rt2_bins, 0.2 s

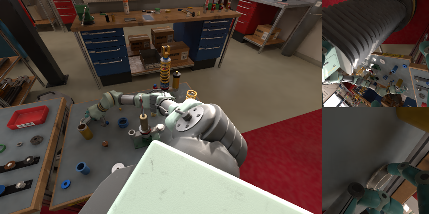R 667 -300 738, 61 43 -67, 54 39 75, 44, tips 0 29 103, 28 15 147, -27 14 147. L 335 379 1105, -37 -56 -74, 40 62 -68, 142, tips 0 82 147, 71 -41 147, -71 -41 147. Base. Head -63 47. Camera 62 -70 1372, 31 -61 -73, -89 -46 0

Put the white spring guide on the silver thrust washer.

0 119 126 151 128 129 145 203 128 128 128 128 128 128 128 128 128 128 128 128 128 128 128 0 128 128 128 128 128 128 128 128 128 128 128 128 128 128
